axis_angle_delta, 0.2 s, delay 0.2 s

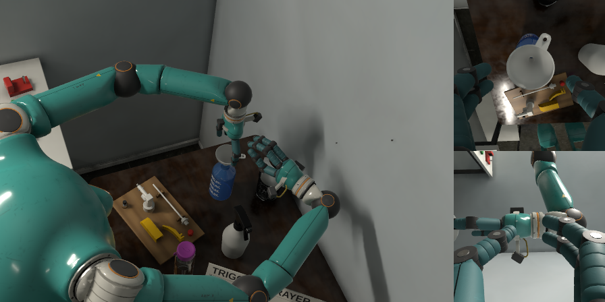R 562 -100 1077, -18 98 2, -3 -3 100, 31, tips 0 -25 146, 12 23 147, -12 23 147. L 584 11 935, 1 0 -100, -37 -93 0, 91, tips 0 55 146, 12 -53 147, -12 -53 147. Base. Camera -138 -643 2300, 42 39 -82, 78 -62 11

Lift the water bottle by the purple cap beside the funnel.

right position: 0.0 0.0 0.0; gripper: 3.1; thumb: 0.0 0.0 0.0; index: 0.0 0.0 0.0; middle: 0.0 0.0 0.0
left position: 0.0 0.0 1.6; rotation: -0.23 0.97 0.04 0.1; gripper: 9.3; thumb: 0.0 0.1 0.0; index: 0.0 -0.1 0.0; middle: 0.0 -0.1 0.0
base: 0.0 0.0 0.0
